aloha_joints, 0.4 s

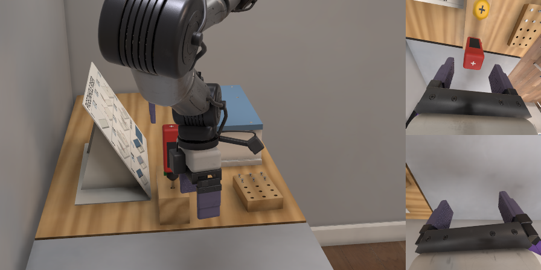R joints 11 61 -115 123 -12 -62 61, -20 -290 997, 0 0 -100, 72 -69 0, 94. L joints -45 14 -83 97 -43 -80 34, -239 -19 1034, 0 0 -100, 83 56 0, 72. Torso joints 773. Base. Camera 439 -1121 1477, -45 82 -36, 88 47 -1
[-0.784, 0.252, -1.443, 1.699, -0.757, -1.396, 0.595, 0.77, 0.194, 1.073, -2.000, 2.152, -0.213, -1.087, 1.072, 1.00, 0.773, 0.000, 0.000, 0.000]

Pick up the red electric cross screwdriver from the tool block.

[-0.762, 0.240, -1.427, 1.636, -0.739, -1.347, 0.613, 0.77, 0.193, 1.072, -1.999, 2.152, -0.212, -1.089, 1.071, 1.00, 0.773, 0.000, 0.000, 0.000]
